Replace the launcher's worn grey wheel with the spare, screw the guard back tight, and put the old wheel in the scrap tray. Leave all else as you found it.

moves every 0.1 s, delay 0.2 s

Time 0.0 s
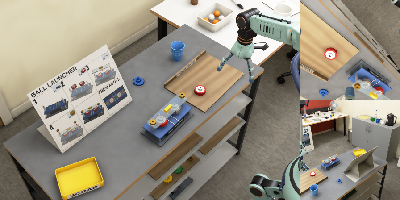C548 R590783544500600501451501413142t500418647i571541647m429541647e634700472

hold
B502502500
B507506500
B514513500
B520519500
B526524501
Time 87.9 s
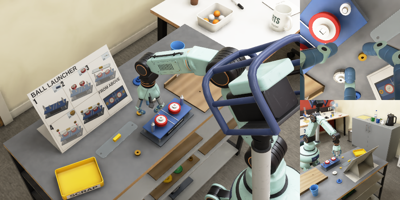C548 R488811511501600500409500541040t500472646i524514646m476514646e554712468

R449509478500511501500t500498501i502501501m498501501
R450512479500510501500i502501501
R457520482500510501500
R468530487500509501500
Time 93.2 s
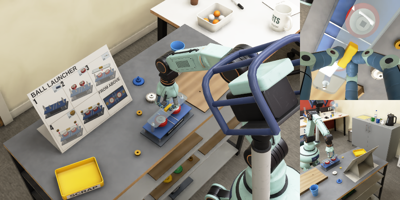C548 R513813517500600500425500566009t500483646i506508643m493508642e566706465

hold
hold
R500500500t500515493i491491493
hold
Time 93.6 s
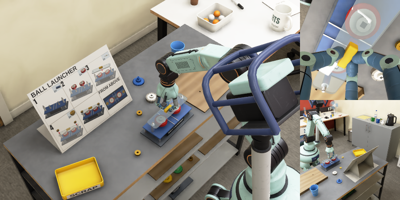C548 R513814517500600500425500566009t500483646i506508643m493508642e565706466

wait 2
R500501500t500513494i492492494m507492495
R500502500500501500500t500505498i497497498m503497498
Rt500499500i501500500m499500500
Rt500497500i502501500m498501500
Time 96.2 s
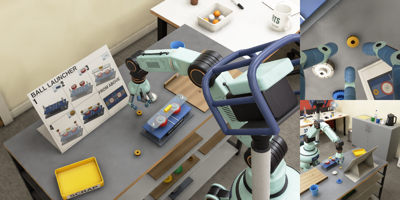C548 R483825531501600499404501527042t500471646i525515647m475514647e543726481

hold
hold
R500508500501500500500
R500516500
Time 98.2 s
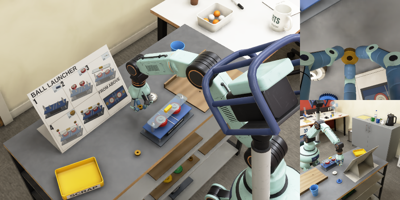C548 R484824531500600500400500505020t500482646i516509646m484509645e545724480

R526471502500458500500
R531477502500458500500
R533481503500458500500
R535486503500458499500
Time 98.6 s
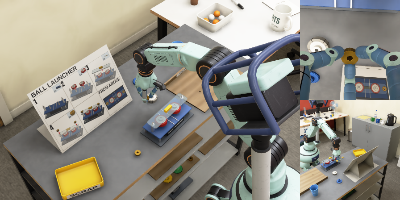C548 R492812532499600501410500456020t500482646i516509646m484509645e552718477

R537489502500458499500
R537493502500458500500
R539495503500457500500
R539497503500459499500
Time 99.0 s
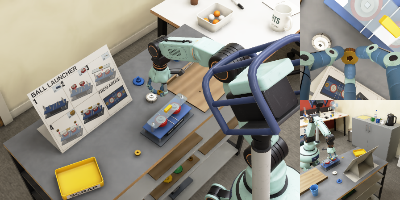C548 R510805534499600501461500408020t500482646i516509646m484509645e563709472

R536499503500464499500
R530500502500473499500
R524499502500483500500
R514500501500492500500
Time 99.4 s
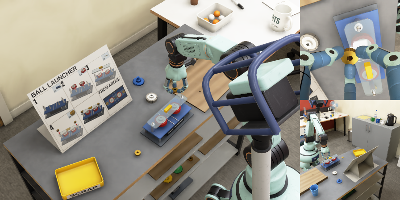C548 R524805535499600500512500401020t500482646i516509646m484509645e568706470

R504500500
hold
R499500500500500499500
R500500500
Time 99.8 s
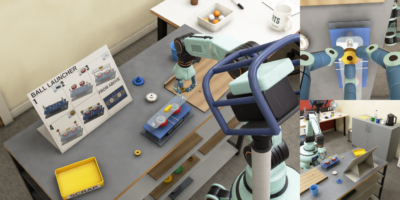C548 R531805535499600500527500404020t500482646i516509646m484509645e571705468

hold
R500501500
R500507500
R500514500
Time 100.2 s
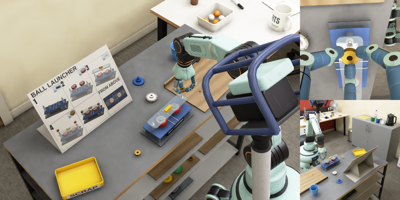C548 R531805535500600500527500404020t500482646i516509646m484509645e571705468

R500514501
R500511500500499500500
R500506500
hold
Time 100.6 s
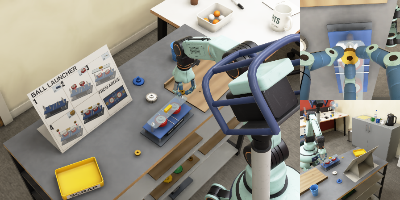C548 R531810536500600500528500404020t500482646i516509646m484509645e569706470

R500500500
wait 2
R500502500
R500504500
R500505500
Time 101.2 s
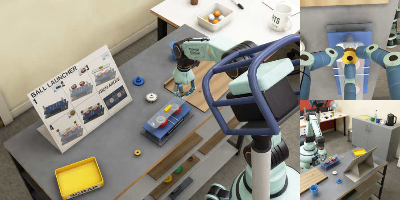C548 R531811535500600500528500404020t500482646i516509646m484509645e569706471

R500505500
hold
R500500500
hold
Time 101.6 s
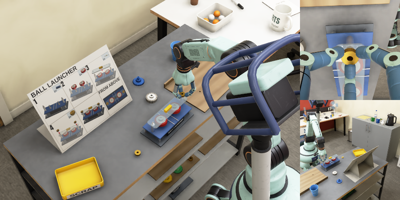C548 R531813535500600500528500404020t500482645i515509646m484509646e569706471

R500500500i480490489
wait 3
R500500500500525500500
R500500500500550500500
R500500500500559500500
R500501500500560500500
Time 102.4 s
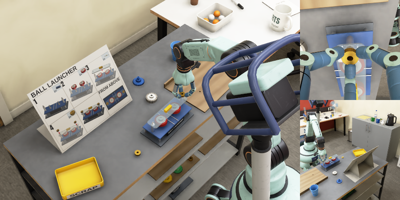C548 R531812535500600500514500401020t500482645i515509646m484510646e569706471

R500501500500560500500
R500500500500559500500
R500501500499560500500
R500501500499560500500
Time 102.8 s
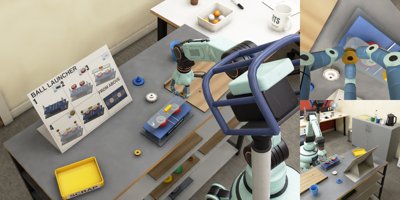C548 R531812535500600501425500434020t500482645i515510646m484510646e569706471

R500501500500560499500
R500501500500561499500
R500501500500560500500
R500501500500560500500
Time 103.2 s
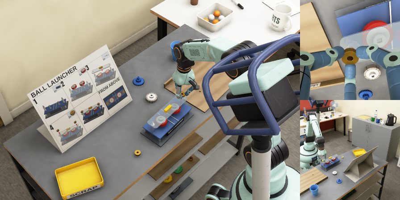C548 R531813535500600501402500518020t500482645i515509646m484510646e569706471

R500500500500559500500
R500501500500560500500
R500501500500560500500
R500501500500560500500
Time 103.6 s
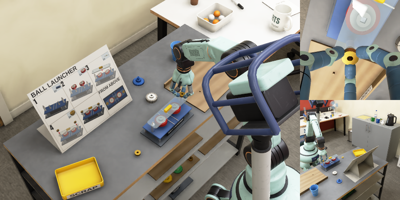C548 R531813535500600500452500588020t500482645i515509646m484510646e569706471

R501501501500560500500
R501501500500560500500
R500501500500561500500
R500501500500560500500
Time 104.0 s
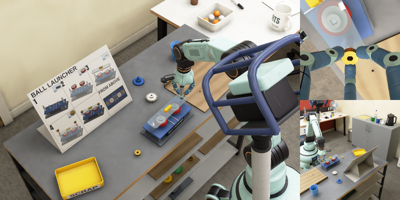C548 R531813535500600500528500596020t500482646i516509646m485509646e569706471

R500501500500560500500
R500501500500560500500
R501501500500560499500
R501501500500560499500
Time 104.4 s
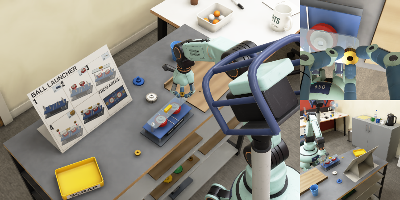C548 R531813535500600500592500538020t500482646i516509646m485510646e569706471

R500501500500560500500
R500501500500556500500t500510496i484493492m515492492
R500501500500536500500t500503499i494497498m505497498
R500501500500514500500t500499500i501500500m499500500
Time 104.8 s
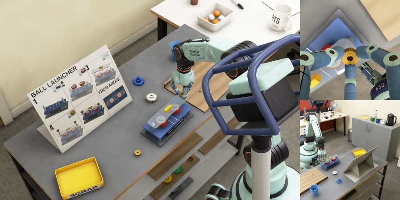C548 R531813535500600500582501443020t500482646i516509646m485509646e569706471

Rt500497500i503501500m497501500
Rt500496500i503502500m497502500
hold
Ri502502500m498501500
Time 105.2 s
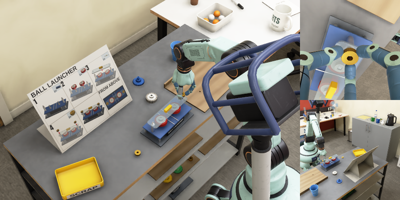C548 R531813535500600501567501426024t500480646i518510646m483510646e569706471

R500500500500496500500t500498500i502502500m498501500
R500500500500475500500i502501500m498501500
R500500500500452500500
R500500500500442500500
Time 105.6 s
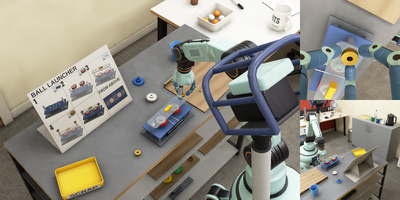C548 R531813535500600500569501428031t500476646i520512646m480512646e569706471

R500500500500442500500
R500500500500441500500
R500500500500440500500m499500500
R500500501500440501500
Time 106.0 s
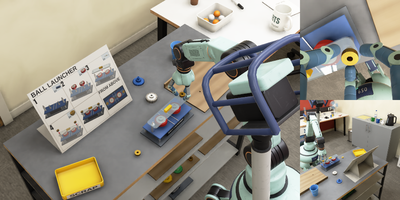C548 R531813535500600500600500498033t500475646i521512646m479513646e569707471

R500500501500440501500
R500500500500441500500
R500500500500441500500
R500500500500440500500
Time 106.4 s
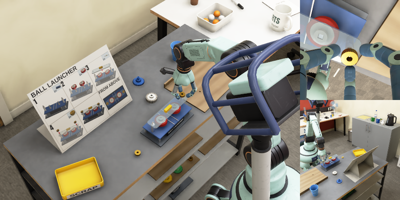C548 R531813536500600500564500577034t500475646i521512646m478513646e569707471

R500500500500439500500
R500500500500440500500
R500500500500441500500
R500500500500441500500
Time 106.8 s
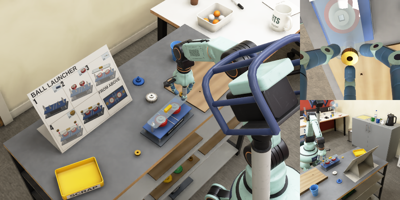C548 R531813536500600501480500598034t500475646i521512646m478513646e569707471

R500500500500440500500
R500500500500440500500
R500500500500440500500
R500500500500441500500
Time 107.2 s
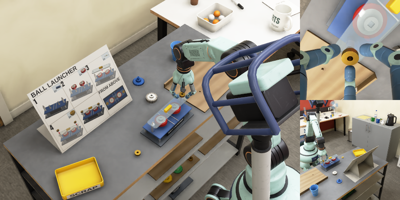C548 R531813536500600501411500546034t500475646i521512646m478513646e569706471

R500500500500440500500
R500500500500440500500
R500500500500440500500
R500500500500441500500
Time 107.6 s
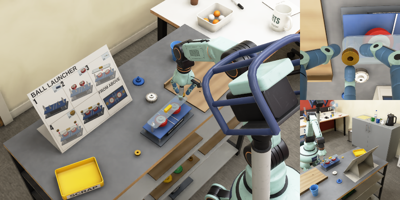C548 R531813536500600501409500460034t500475646i521512646m478513646e569706471

R500500500500440500500t500504500i496498500m503498500
R500500500500440500500
R500500500500445500500i496498500m503498500
R500500500500465501500t500504500i496498500m504498500
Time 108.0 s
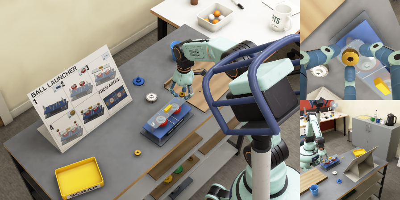C548 R531813536500600500475500403032t500476646i521512646m478512646e569707471

Ri497498500
R500500500500499500500i501500500m504498500
R500500500500505500500t500502499i495497498m504498498
R500501500500525500500t500508496i487492493m512494494
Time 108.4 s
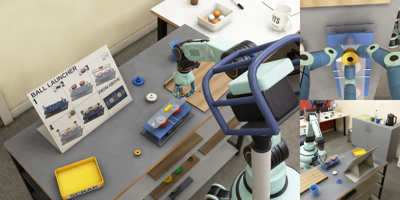C548 R531813536500600500527500404024t500481646i517510647m482510646e569707471

R500501500500547500500t500510495i485491492m513492493
R500500500500558499500t500511495i485492492m513491493
R500500501500560499500t500512495i483491491m515490492
R500500501500559500500t500513494i481490489m517489490
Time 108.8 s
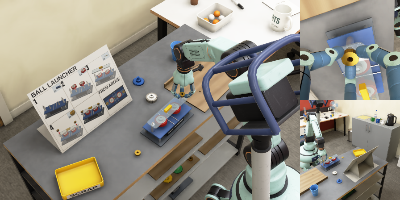C548 R531813535500600500480500402021t500482646i516509646m484510646e569707471

R500500500500559500500t500514493i480489488
R500500500500560500500
R500500501500559500500
R500500501500559500500
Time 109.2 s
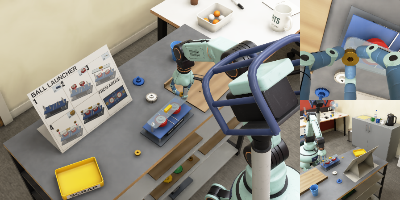C548 R531813535500600500411500455020t500482646i516509646m484510646e569707471

R500500501500560500500
R500500501500559500500
R500500501500560500500
R500500501500559500500
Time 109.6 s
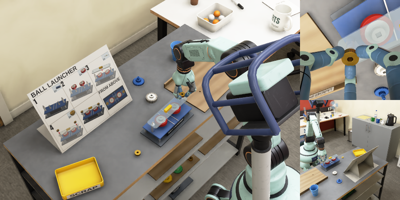C548 R531813535500600501404500530020t500482646i516509646m484510646e569707471

R500500501500559500500
R500500501500560500500i480491489m516488490
R500500501500560500500
R500500501500560500500
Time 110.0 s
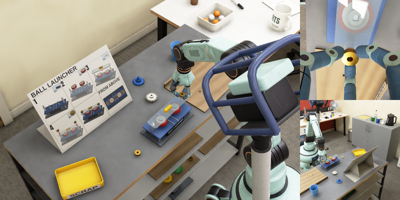C548 R531813535500600501463499593020t500482646i516509646m484509646e569707471

R501500501500560500500
R501500500500560500500
R501500500500559500500
R500500500500559500500
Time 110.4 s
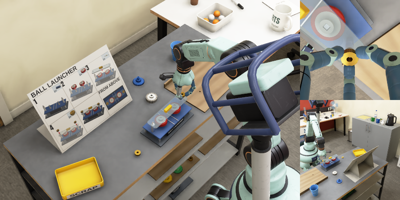C548 R531813536500600500550500587020t500481646i515509646m484508646e568707471

R500500500500560500500
R500500500500560500500
R500500500500560499500i482490490m518491490
R500500500500561499500
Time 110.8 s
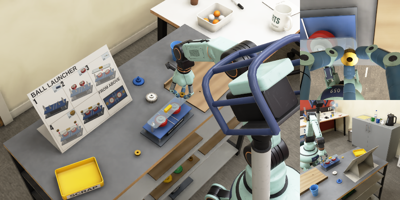C548 R531814536500600500600500506020t500482646i515509646m483508646e569707471

R500500500500556500500t500511495i486492493m514493493
R500500500500535500500t500504499i495497498m504497498
R500500501500514500500t500499500i500501500m499500500
Rt500497500i502502500m497501500
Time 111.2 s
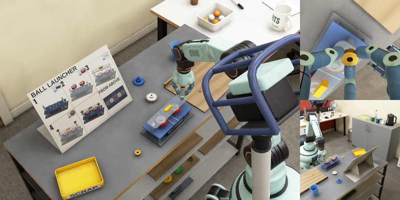C548 R531814535500600500576500435021t500482646i515509646m484509646e569707471

R500500500t500495500i503502500m496501500
hold
Rt500498500i503502500
R500500500500496500500t500499500i503501500m499501500
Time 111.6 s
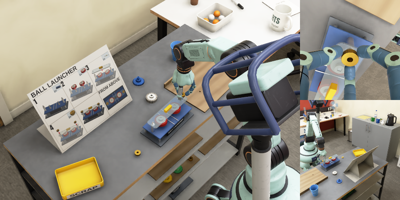C548 R531813536500600500567500426027t500478646i518511646m480511646e569707471

R500500500500475500500t500499500
R500500500500453500500m499501500
R500500500500442500500
R500500500500440500500t500499500m500501500
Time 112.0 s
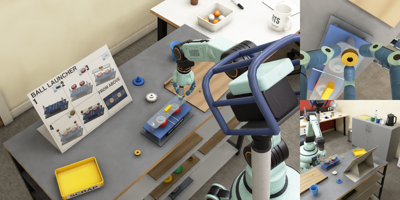C548 R531813536500600500578500438032t500476646i521512646m479511646e569707471

R500500500500440500500
R500500500500440501500
R500500500500439501500
R500500500500440500500
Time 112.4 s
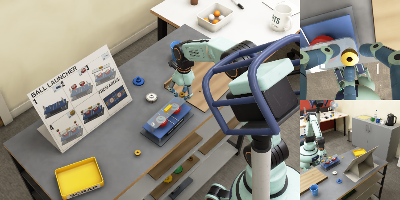C548 R531813536500600501595500530034t500475646i521512646m478512646e569707471

R500500500500441500500
R500500500500440500500
R500500500500439500500
R500500500500440500500
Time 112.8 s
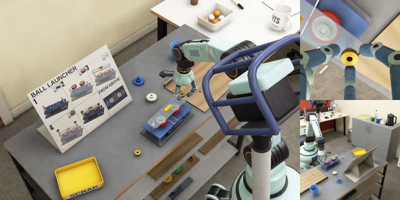C548 R531813536500600500546500589034t500475646i521512646m478512646e569707471

R500500500500440500500
R500500500500440500500
R500500500500440500500
R500500500500440500500
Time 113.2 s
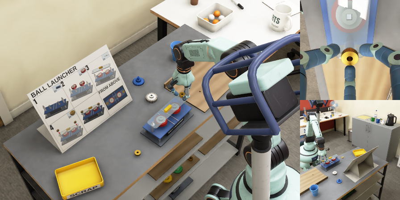C548 R531813536500600501449499586034t500475646i521512646m478513646e569707471

R500500500500440500500
R500500500500441500500
R500500500500441500500
R500500500500440500500
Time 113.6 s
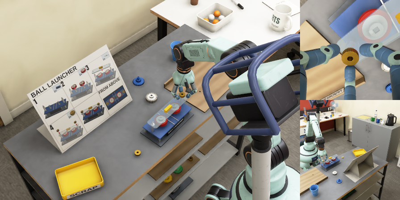C548 R531813536500600501403500524034t500475646i521512646m478513646e569707471

R500500500500440500500
R500500500500439500500
R500500500500439500500
R500500500500440500500t500504500i496498500m503498500
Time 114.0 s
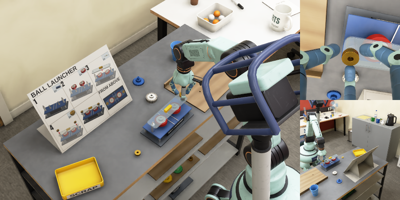C548 R531813536500600500419500441034t500475646i521512646m478513646e569707471

R500500500500440500500
R500500500500444501500t500504500i496498500m503498500
R500500500500465501500t500504500i496498500m504498500
R500500500500488500500t500504500i497498500
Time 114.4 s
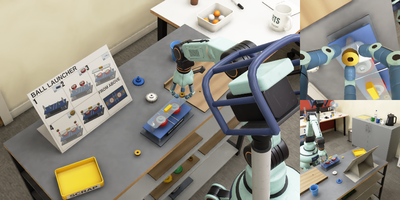C548 R531813536500600500496500400029t500478646i519511646m480511646e568707472

Rt500499500i499499500m501500500
R500500500500505500500t500504498i492495496m507496497
R500500500500526500500t500511495i485491491m515492492
R500500500500548500500t500510496i486492492m514492493
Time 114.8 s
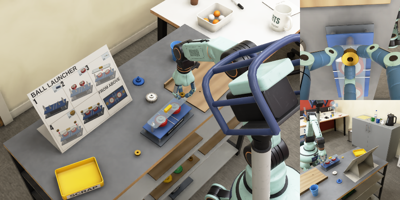C548 R531813536500600500528500404024t500480646i517510647m482510647e568707472

R500500501500557500500i485492492m513492492
R500500501500559500500t500511495i483492491m515491492
R500500501500559499500t500512494i481491489m517489490
R500500501500559499500t500513494i480490489
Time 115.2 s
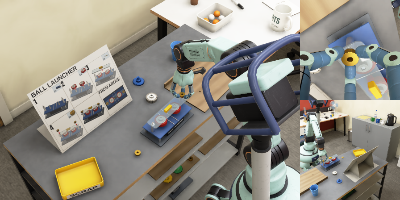C548 R531814535500600500469500405021t500482646i516509646m484510646e569707471

R500500501500559500500
R500499501500560500500m517489490
R500499501500560500500
R500500501500559500500
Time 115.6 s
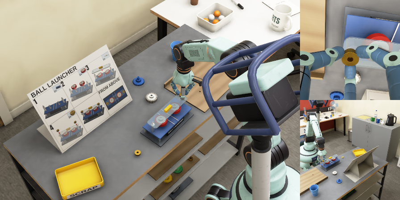C548 R531814535500600500407500464020t500482645i516509646m484510646e568707471

R500500501500559500500
R500500501500560500500
R500499501500560500500
R500499501500560500500
